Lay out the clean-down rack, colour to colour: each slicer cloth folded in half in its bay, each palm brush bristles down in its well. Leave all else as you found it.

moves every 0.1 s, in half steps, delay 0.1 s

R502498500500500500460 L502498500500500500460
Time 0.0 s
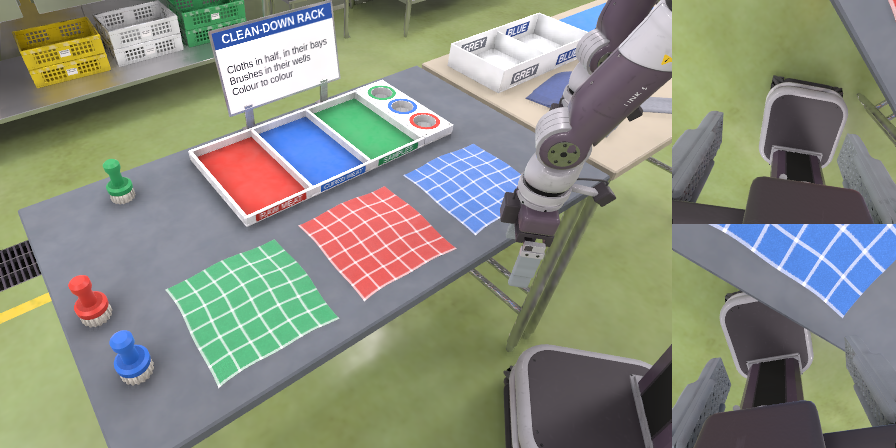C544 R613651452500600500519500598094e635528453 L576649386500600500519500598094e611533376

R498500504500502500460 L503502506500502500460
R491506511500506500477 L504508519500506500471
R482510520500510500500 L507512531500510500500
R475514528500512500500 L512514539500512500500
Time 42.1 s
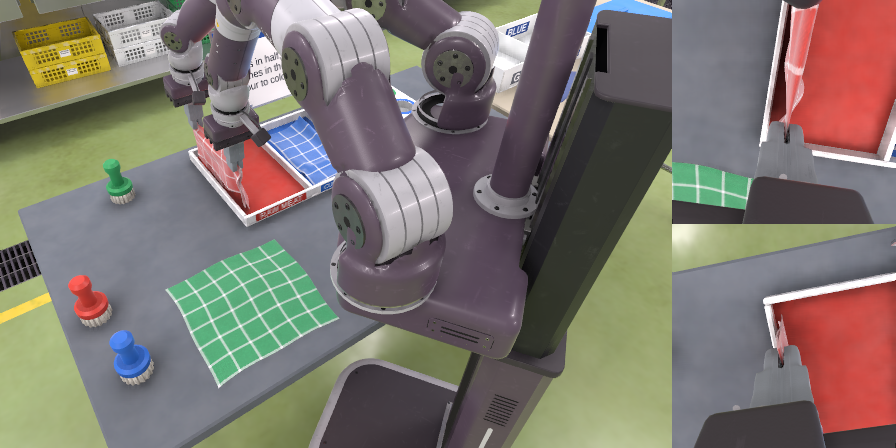C544 R421659494490599514581500559003e481564465 L449659456490599514581500559002e481552407

R514512505498500504500 L512512503500500504500
R519510510495500506500 L517510508497500506500
R523510512495500508500 L521512512495500508500
R523510512495500508500 L521512514495500508500
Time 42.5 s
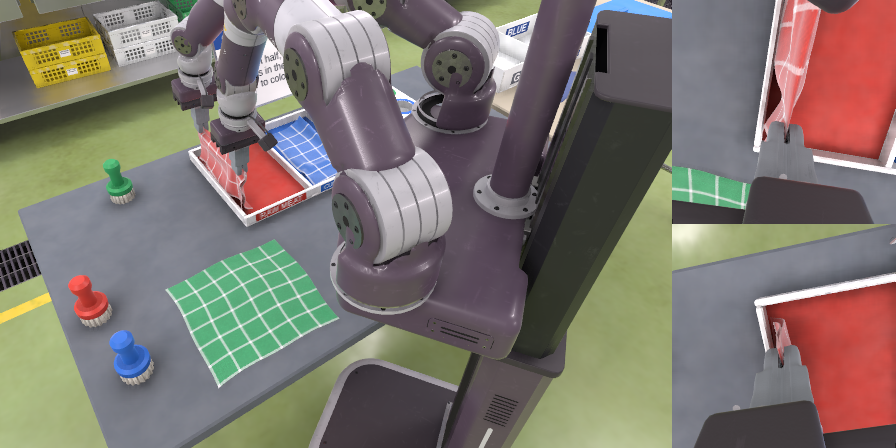C544 R424662497486598511581505559003e483563467 L452662458486598511581504559002e484554410

R525514513495500508500 L523512514495500508500
R525514513495500508500 L525512515495500510500
R527516515493500507500 L527514515495500510500
R526516517493500509500 L527518515493500509500
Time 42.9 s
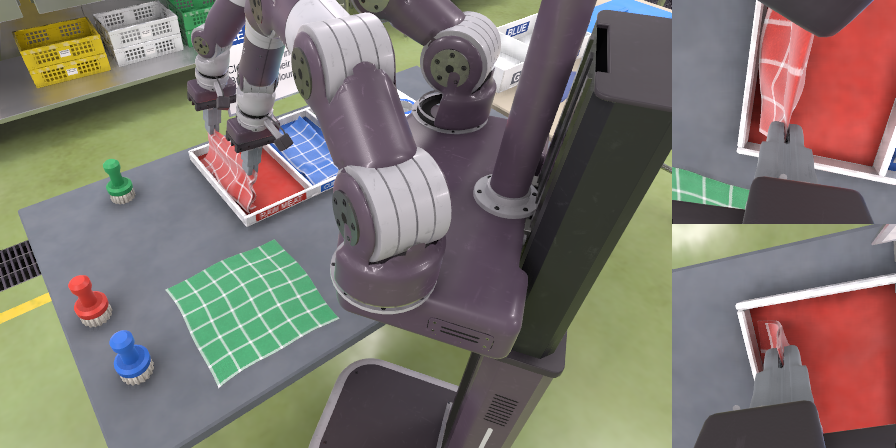C544 R429666500480598507580512559003e486562472 L457665461480598507580512558002e489558414

R527518515493500509500 L527520515493500509500
R524518517495500510500 L527520515495500510500
R525522515493500509500 L525520513495500510500
R525522515493500509500 L523520512495500510500
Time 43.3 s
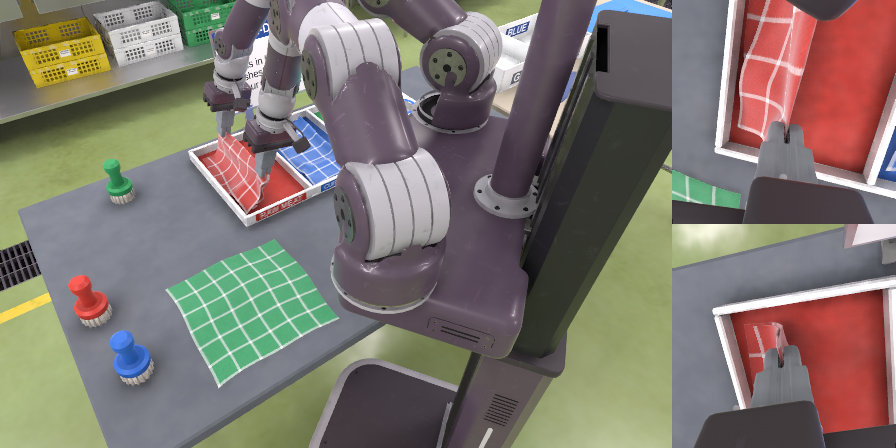C544 R435671504474596502579520558003e489563477 L463670465473596502579520558002e494564418

R525522513493500509500 L521522510493500509500
R521522512495500510500 L519524510493500509500
R517522514495500510500 L519526510495502510500
R515522514495500510500 L519524510495502508500
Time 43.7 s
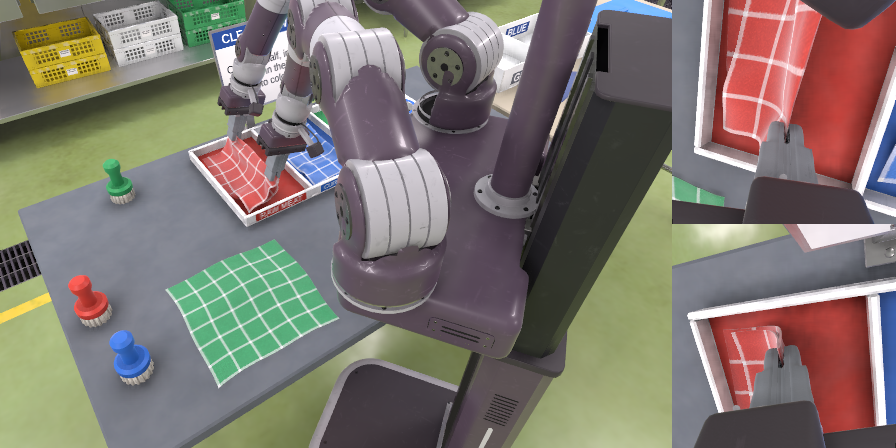C544 R439676507467595497577528557003e493567482 L467675468467594497578529556003e499572422

R515522512495500510500 L517522510495500508500
R513522509495500508500 L517522508497500506500
R512520505 L514520505497500506500
R510516503500500502500 L512516503
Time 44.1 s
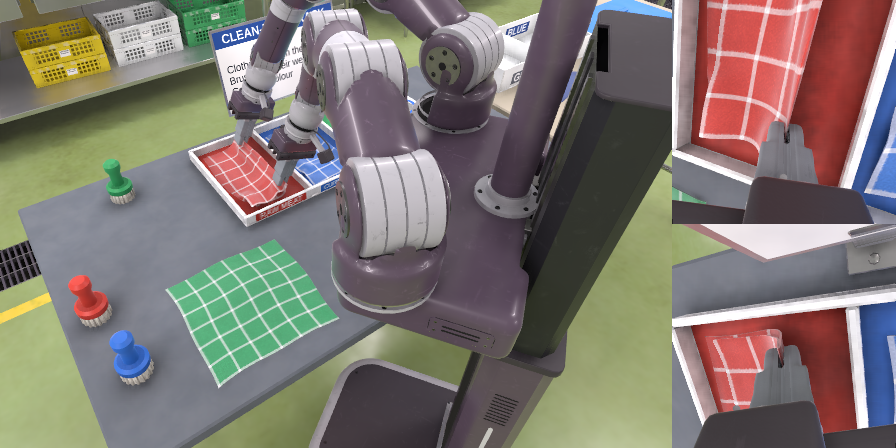C544 R442681510463593494576534556003e496573485 L470681470463593494576534555003e502579424

R506512501 L508512501
R504506500 L506508501
R502502500 L506504501
R502500498
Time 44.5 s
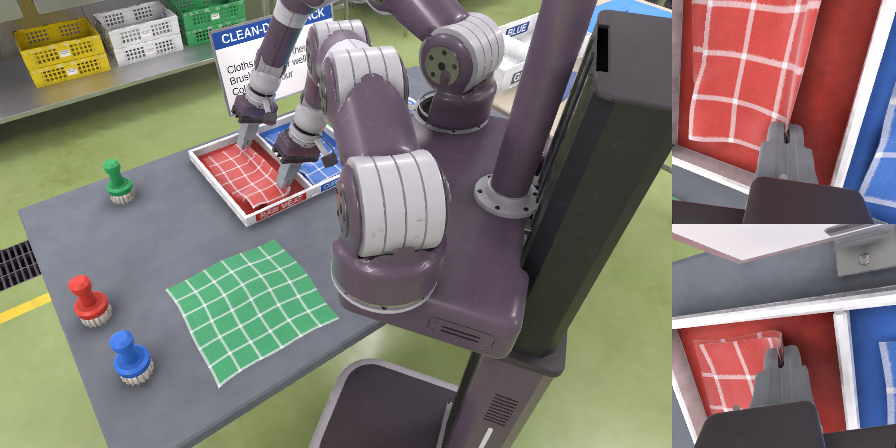C544 R443683510463593494576534556003e496574486 L471683471462592494576535555003e503582425

L502498498
hold
hold
R500498498500500500519 L500498498500500500520
hold
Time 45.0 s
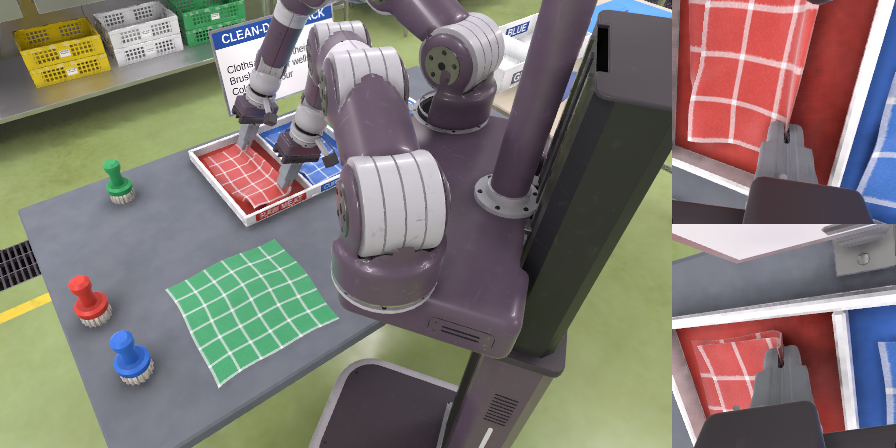C544 R443684510463593494576534556008e496575486 L471683471462592494576534555014e503582425

hold
hold
L502498496
hold
hold
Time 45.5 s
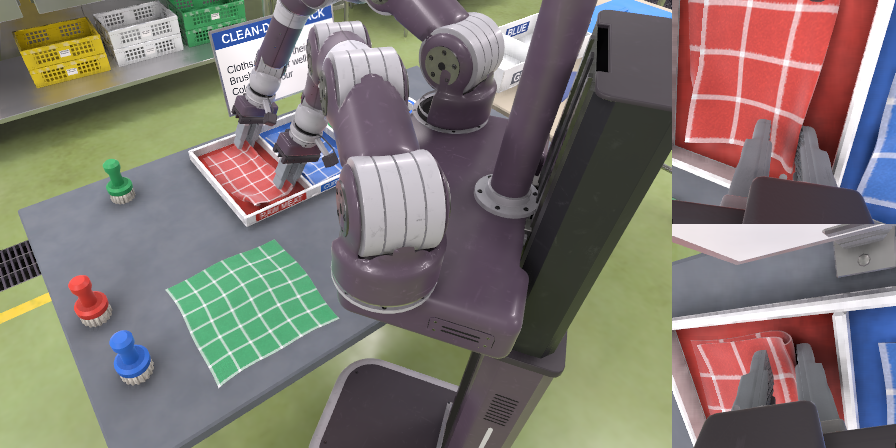C544 R443684510463593494576534556022e496575486 L471683471462592494576534555023e503582425

R504498498
hold
R504496498 L502496498
R504494498 L504496498
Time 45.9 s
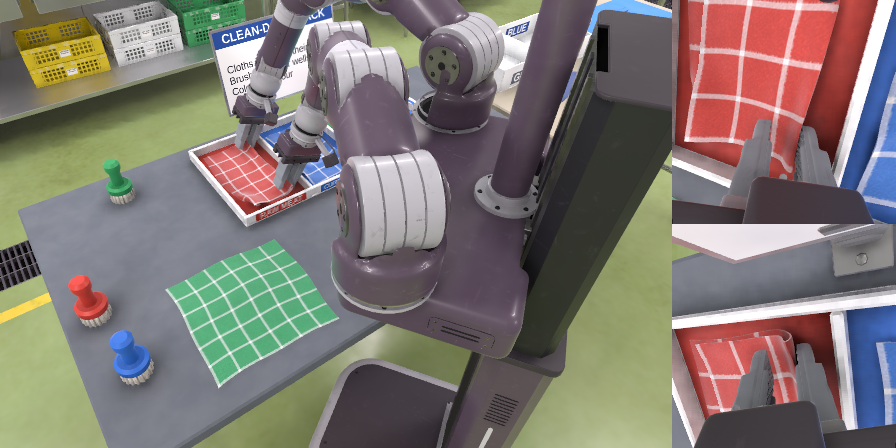C544 R443684510463593494576534556022e496574486 L472683471462592494576534555023e503582425

R506492501 L506494501502500498500
R506488503502500498500 L508490501
R506482503502500496500 L508484503502500496500
R508478503505500494500 L508480503505500494500
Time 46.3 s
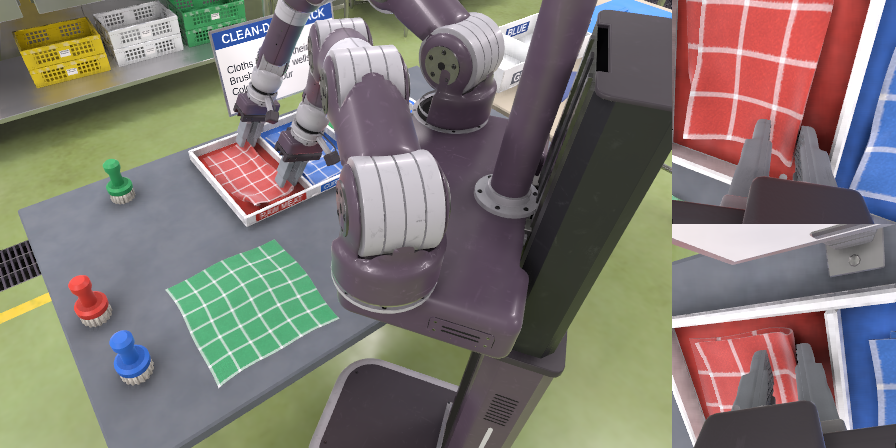C544 R444681511464593495576533556022e497572486 L473681472464593495577533555023e504580425

R508478503505500494500 L506478503505500494500
R506476503505500492500 L504474502505500492500
R506472503507500491500 L504472502507500491500
R506472501509500487500 L502470500509500489500
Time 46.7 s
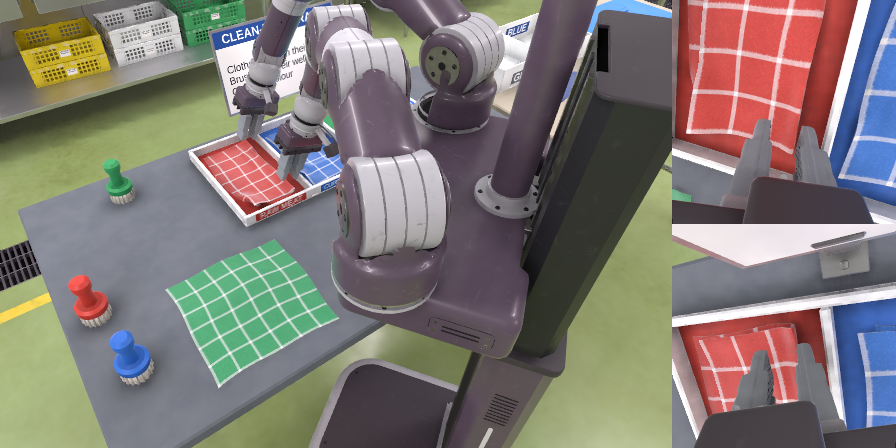C544 R446677512469595499578526557022e496567485 L474676473469595500578526557023e502574424

R504470496510500485500 L502468498510500485500
R504468496512500483500 L504468500512500483500
R502472496509500487500 L502472500509500487500
R502478498507500491500 L502480498507500491500
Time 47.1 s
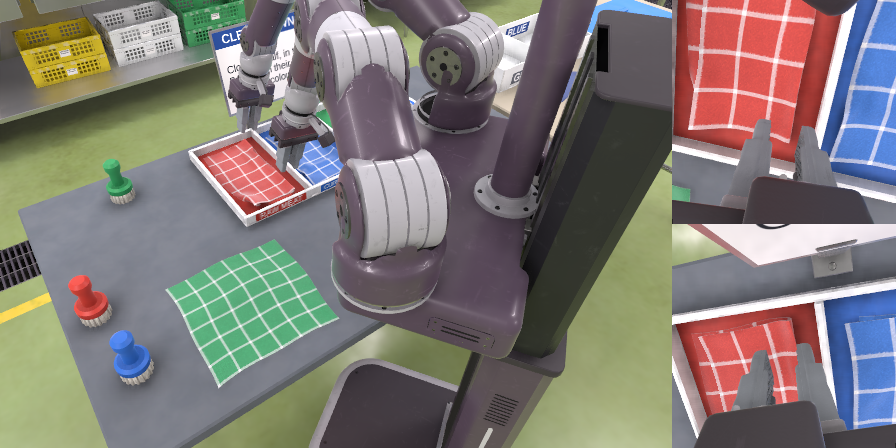C544 R446671512479598506580514559022e494561481 L474670474479598507580513558023e499566421

R502486498505500494500
L500496498
R500498498 L500498496
hold
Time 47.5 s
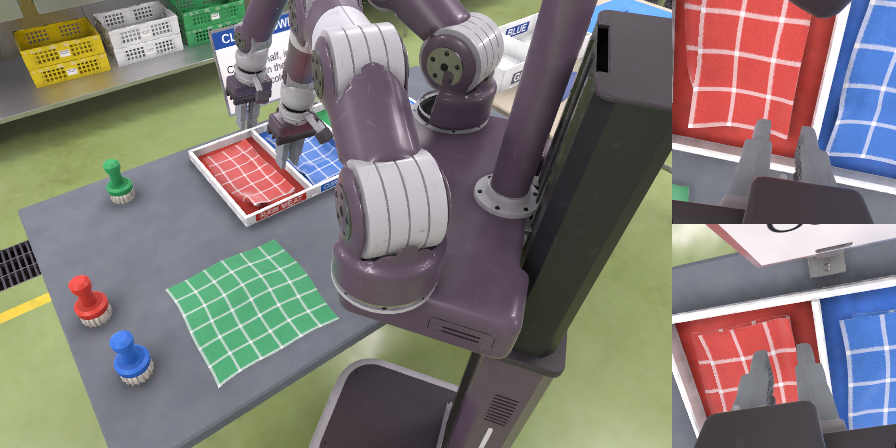C544 R446669512481598508580511559022e493560481 L474669474481598508581511558023e498564420

R502498496500500500528 L501498494500500500528
R503500486500500498500 L503500486500500498500
R505504474 L505502472498500496500
R504504460498502496500 L504504458496500496500
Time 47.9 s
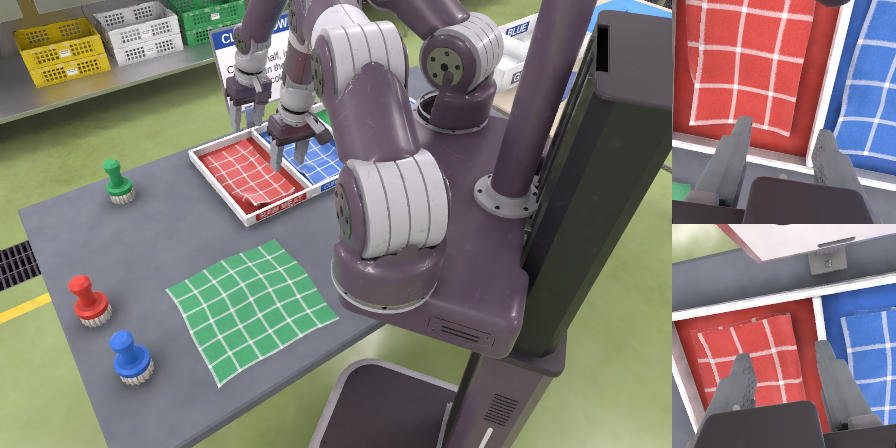C544 R447670510482598507580510559050e493559479 L474669471483598508581510558051e498563419

R503504450497502494500 L503506448497500494500
R504506442497500492500 L504508442497500494500
R504510436497500492500 L506510436497500492500
R509510433495500491500 L507510430497500492500
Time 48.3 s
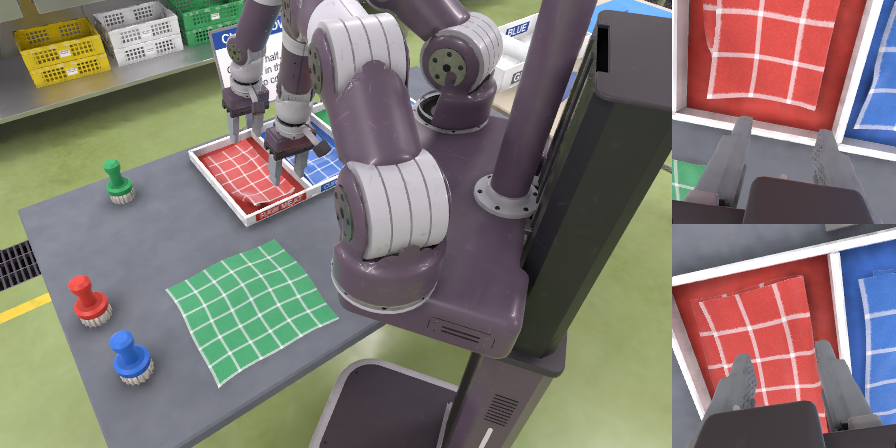C544 R447672498488599506581507558050e490559474 L475672459487599506581507558051e496559416

R513510431495500491500 L505510426495500491500
R511508431497500492500 L504510424495502491500
R507510430497500492500 L506510424495502491500
R507508432495502493500 L509508431497500492500
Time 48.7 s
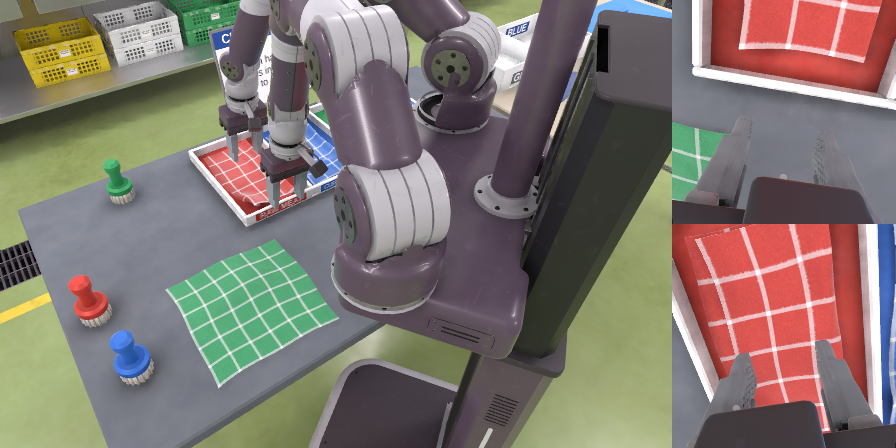C544 R449674484494600503582503558050e486558466 L476674444494600503582503557051e492555412

R506508438495500493500 L510506437497500492500
R505506448497500494500 L509506447497500494500
R506506456497500494500 L504504458496500496500
R507504469 L501504468496500496500
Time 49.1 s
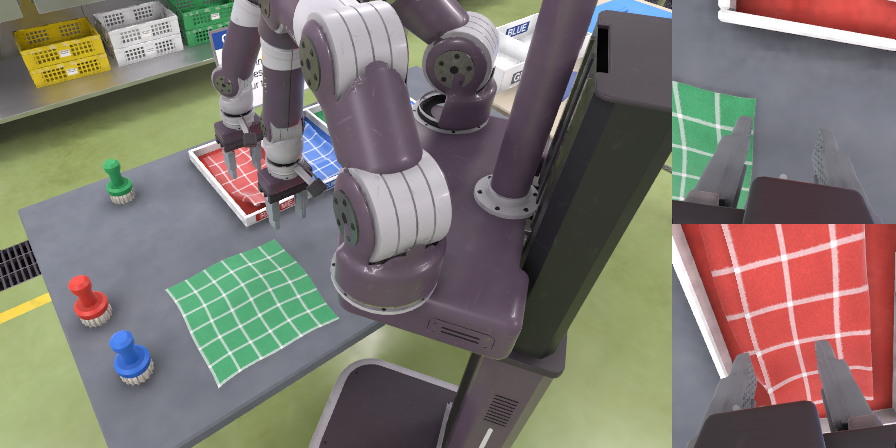C544 R450676473499600500582501557050e484559461 L478676432499600501582501557051e490553409

R504502478498500498500 L500502478
hold
R502498496
hold
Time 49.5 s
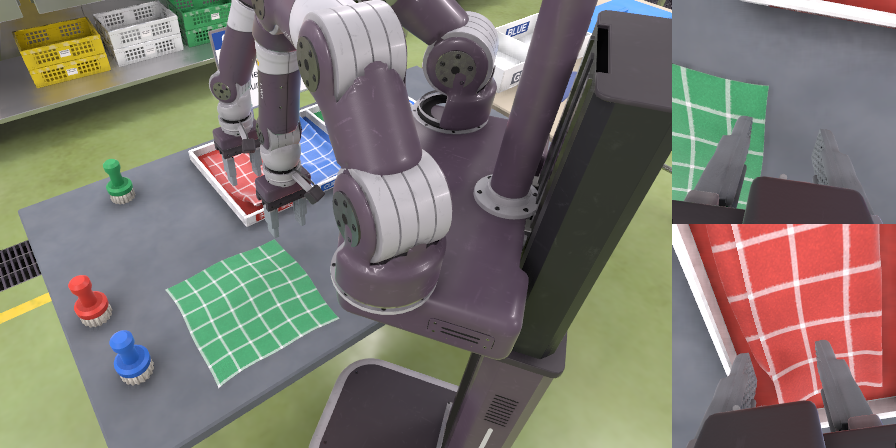C544 R451677470500600500582500557050e484559459 L478676430500600500582500557051e489553408

hold
hold
hold
B499503500
B496512500
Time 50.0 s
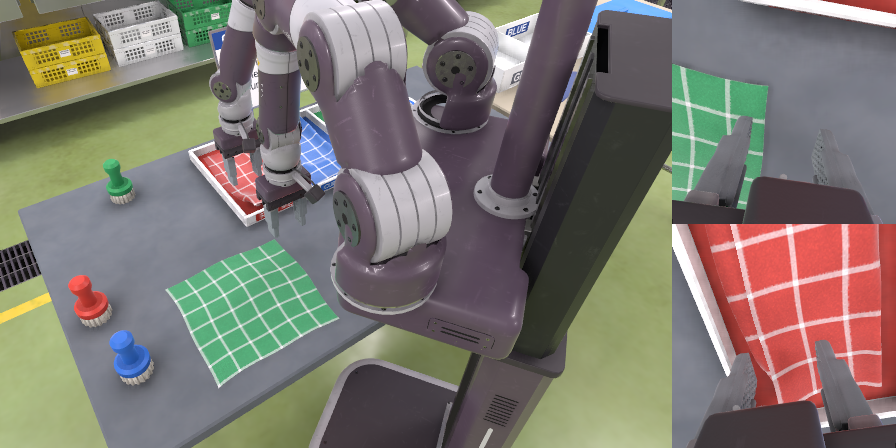C544 R451677470500600499582500557050e484559459 L478676430500600500582500557051e489553407

B492524500
B488537500
B485547501
R501496492 B483554501
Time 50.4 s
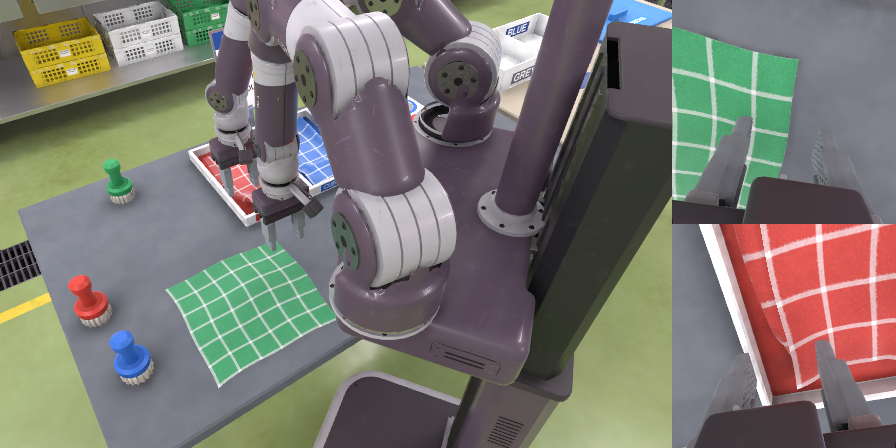C544 R450677454500600499582500557050e483559443 L477676414500600500582500557051e488553392

B481558501
B481559500
B482557500
B483552501
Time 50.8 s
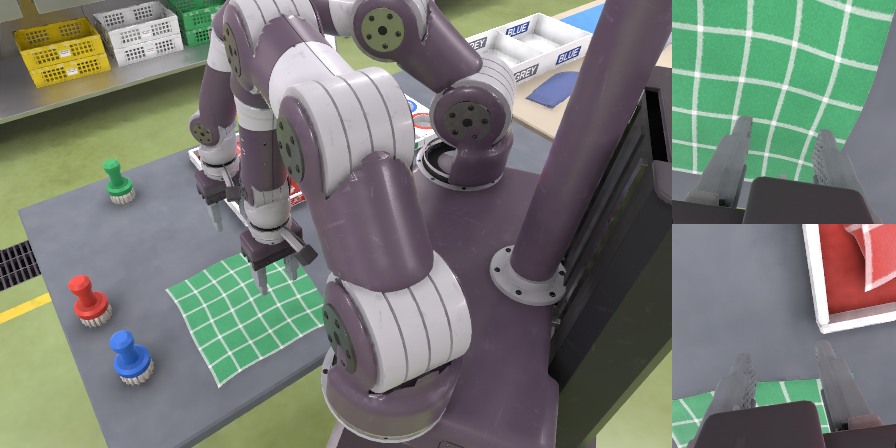C544 R448677428500600500582500557050e481559417 L475676388500600500582500557051e486553366

B486543501
B489533500
B493521500
hold
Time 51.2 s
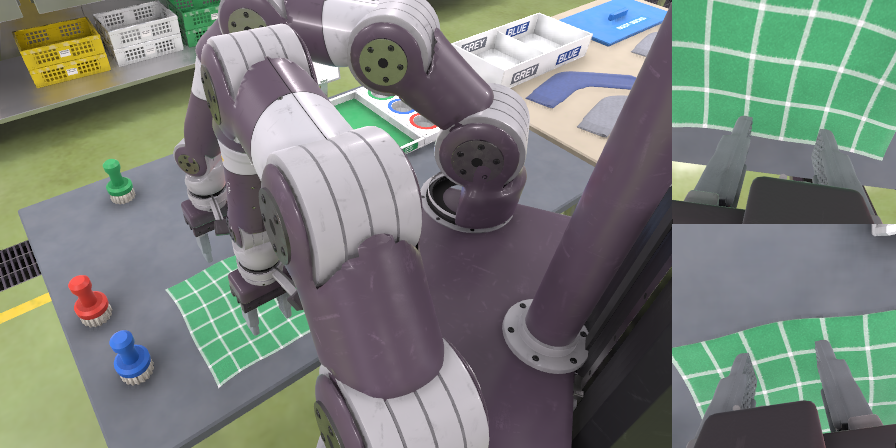C544 R447677411500600500582500557050e481559402 L474676371500600501582500557051e486553350

hold
L502500504 B500500500
R502506500 L502506498
R503510492 L505512494
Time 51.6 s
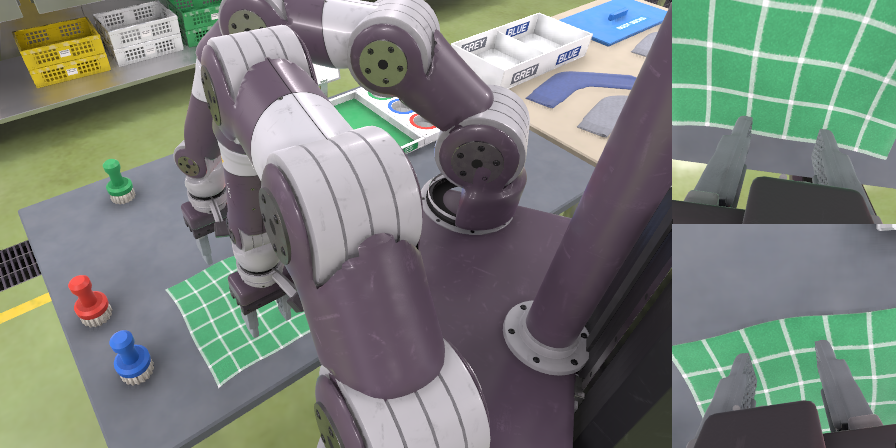C544 R447678412500600499582500557050e480559401 L475677372500600500582500557051e486554350

R503518492 L505520494
R502524496 L502526496500502500500
R502526500500502500500 L500528496
R500526500 L500526498
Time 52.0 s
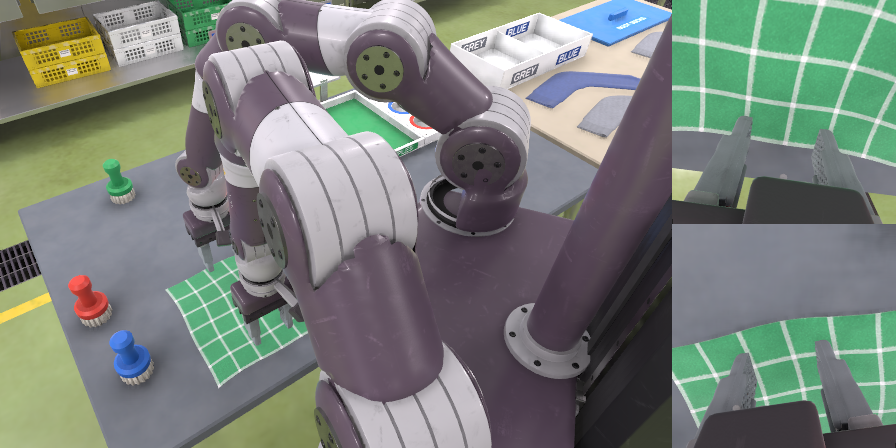C544 R448683411500600499582500557050e479564401 L475682371500600500583500556051e485558352

R500522498 L502522496
R502516498 L504516496
R502510498 L504510500
R500506498 L502508500
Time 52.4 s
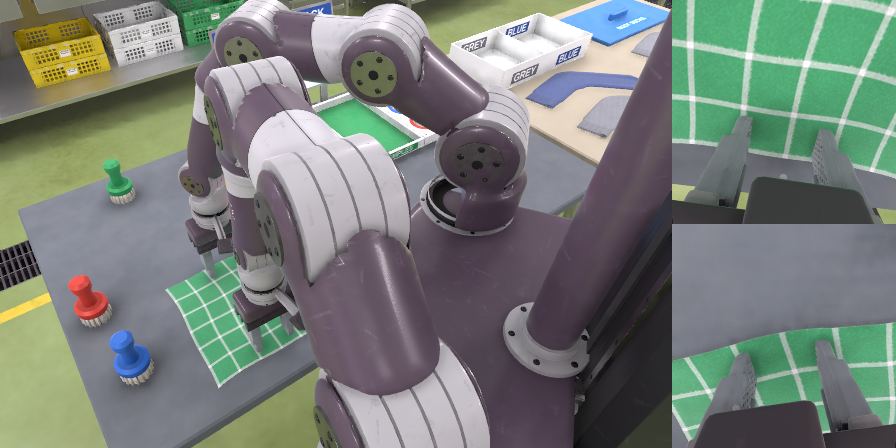C544 R448687412501600499582500557050e478567402 L475686371500600500583500556051e485562353

R500504498 L500506498
R500504498 L500504498
R500504496 L500502500
hold
